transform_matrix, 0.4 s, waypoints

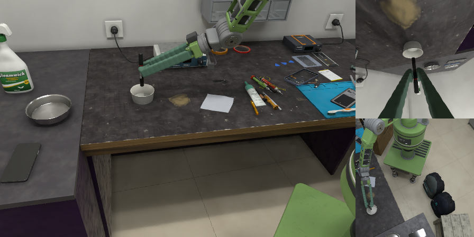R 904 -53 135, 76 43 -49, -50 87 -3, 12. Camera 314 649 632, 42 -66 -62, -83 -56 4
matrix: -0.408 -0.501 0.763 0.904 -0.264 0.865 0.426 -0.053 -0.874 -0.028 -0.485 0.135; gripper: 0.012

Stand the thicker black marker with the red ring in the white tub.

matrix: -0.415 -0.495 0.763 0.904 -0.255 0.869 0.425 -0.052 -0.873 -0.019 -0.487 0.098; gripper: 0.007
